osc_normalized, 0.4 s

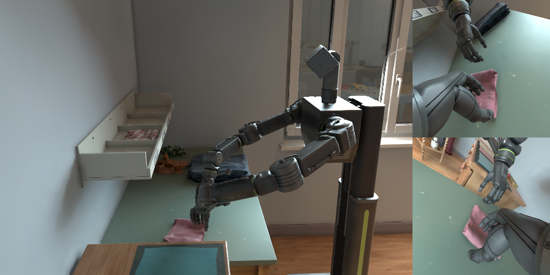R 572 67 96, 0 -1 -100, 43 90 -1, 50, tips 12 8 104, 18 71 106, 3 71 105, -11 71 102, -23 73 92. L 592 224 89, -1 0 -100, -32 95 0, 40, tips 13 -13 105, 18 -66 106, 4 -66 106, -11 -66 102, -23 -68 92. Base. Camera 579 1494 867, 0 -95 -31, -100 1 -2

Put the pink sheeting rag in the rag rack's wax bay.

[-0.023, -0.083, 0.014, -0.002, 0.002, -0.027, -0.24, 0.000, 0.000, 0.000, 0.000, 0.000, 0.000, 0.000, 0.000, 0.000, 0.000, 0.000, 0.000, 0.000, 0.000, 0.000, 0.050, -0.040, -0.024, -0.003, 0.003, 0.135, 0.18, -0.001, -0.032, -0.003, 0.000, 0.022, -0.003, 0.000, 0.018, -0.006, 0.000, 0.029, 0.000, -0.001, 0.029, 0.000, 0.000, 0.000, 0.000]
